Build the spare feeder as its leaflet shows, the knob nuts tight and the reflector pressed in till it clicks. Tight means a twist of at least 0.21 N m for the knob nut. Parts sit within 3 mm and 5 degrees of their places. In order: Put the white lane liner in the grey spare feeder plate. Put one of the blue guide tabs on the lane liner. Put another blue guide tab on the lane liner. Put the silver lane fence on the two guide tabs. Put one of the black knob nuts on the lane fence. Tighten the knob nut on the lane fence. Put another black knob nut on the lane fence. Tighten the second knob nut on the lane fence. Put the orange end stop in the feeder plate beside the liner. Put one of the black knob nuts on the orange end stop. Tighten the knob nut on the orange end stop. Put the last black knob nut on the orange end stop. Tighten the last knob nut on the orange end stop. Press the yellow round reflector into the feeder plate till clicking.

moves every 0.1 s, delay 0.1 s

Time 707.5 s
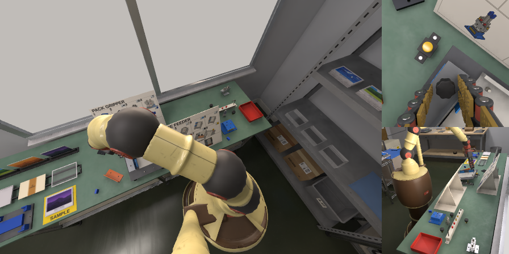C562 R394701318492598518548488587034e472561279

hold
hold
hold
R501498499500502500500
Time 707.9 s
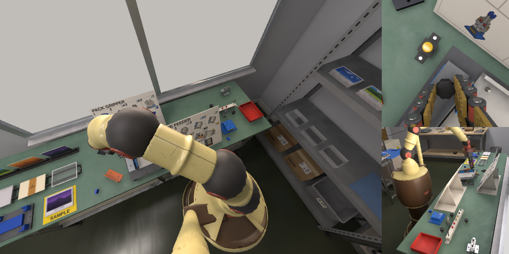C562 R394701318492598518548488587026e472561279

R501498499499513502500
R501498499498526505500
R501498499497539508500
R501499499496547509500
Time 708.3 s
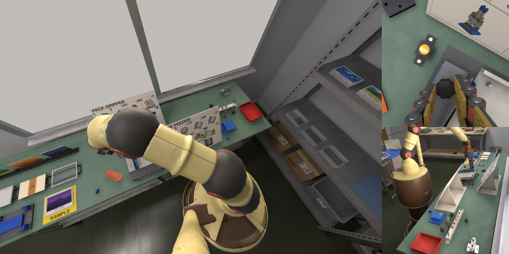C562 R394701318492598518575494565026e472562279

R501499499496551510500
R501499499496552510500
R501499499495552510500
R501499499495552510500
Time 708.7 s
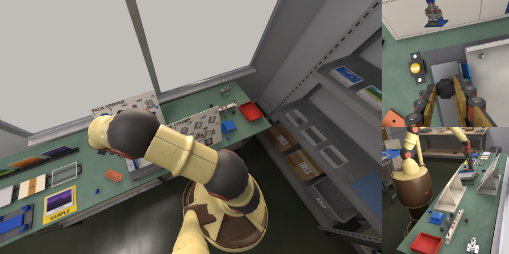C562 R393701318491598518600508506026e472562279

R501498499495551509500
R501498499495551509500
R501498499495552510500
R501498499495552510500
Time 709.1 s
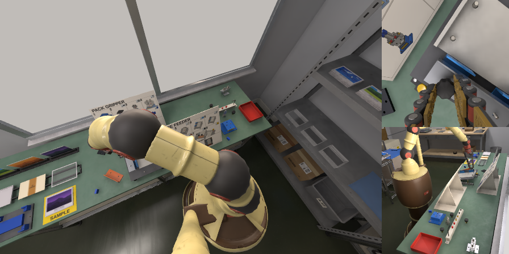C562 R393701318491598519575519436026e473563278

R501498499495552510500
R501498499495552510500
R501498498495551510500
R501498498495551510500
